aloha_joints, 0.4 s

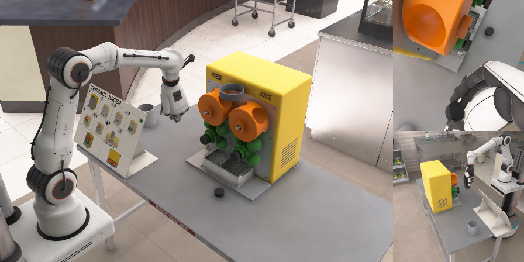R joints -2 16 95 -6 70 77, 667 122 284, 22 74 -64, -3 -65 -76, 33, tips 21 37 176, 34 92 179, 9 91 177, -15 61 79, -31 59 72. Torso joints 505. Base. Camera -298 -970 1135, 60 58 -56, 69 -72 -1
[-0.042, 0.282, 1.659, -0.109, 1.224, 1.353, 0.24, 0.021, 0.037, 0.176, 0.034, 0.092, 0.179, 0.009, 0.091, 0.177, -0.015, 0.061, 0.079, -0.031, 0.059, 0.072, 0.505, 0.000, 0.000, 0.000]

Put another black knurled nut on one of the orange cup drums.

[0.149, 0.247, 1.717, 0.080, 1.385, 1.369, 0.13, 0.023, 0.052, 0.173, 0.032, 0.083, 0.176, 0.009, 0.085, 0.175, -0.014, 0.061, 0.079, -0.031, 0.059, 0.072, 0.505, 0.000, 0.000, 0.000]
